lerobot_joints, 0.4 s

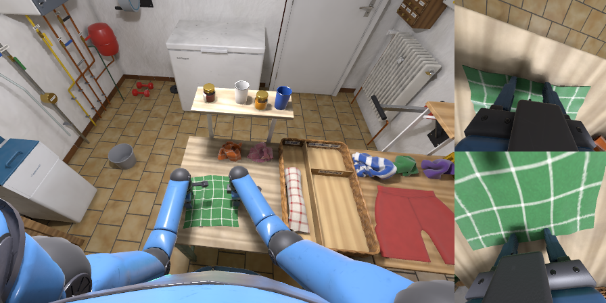R joints -28 19 60 0 -79 -66, 481 1 13, 0 0 -100, 100 7 0, 56. L joints 1 3 81 0 -84 95, 449 225 13, 0 0 -100, 99 12 0, 56. Torso joints 802. Base. Head 6 54. Camera 100 7 918, 58 6 -81, 10 -99 0
{"right_j1.pos": -28.2, "right_j2.pos": 19.0, "right_j3.pos": 59.6, "right_j4.pos": 0.2, "right_j5.pos": -78.6, "right_j6.pos": -65.6, "right_grip.pos": 59, "left_j1.pos": 1.5, "left_j2.pos": 3.4, "left_j3.pos": 80.6, "left_j4.pos": 0.0, "left_j5.pos": -84.0, "left_j6.pos": 95.4, "left_grip.pos": 60, "t1.pos": 802.1, "forward.pos": 0.0, "left.pos": 0.0, "turn_left.pos": 0.0, "pan.pos": 5.7, "tilt.pos": 54.2}

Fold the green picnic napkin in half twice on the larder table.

{"right_j1.pos": -28.3, "right_j2.pos": 19.0, "right_j3.pos": 59.0, "right_j4.pos": 0.1, "right_j5.pos": -77.9, "right_j6.pos": -65.5, "right_grip.pos": 52, "left_j1.pos": 1.4, "left_j2.pos": 3.3, "left_j3.pos": 80.2, "left_j4.pos": 0.0, "left_j5.pos": -83.6, "left_j6.pos": 95.4, "left_grip.pos": 52, "t1.pos": 801.3, "forward.pos": 0.0, "left.pos": 0.0, "turn_left.pos": 0.0, "pan.pos": 5.7, "tilt.pos": 54.2}
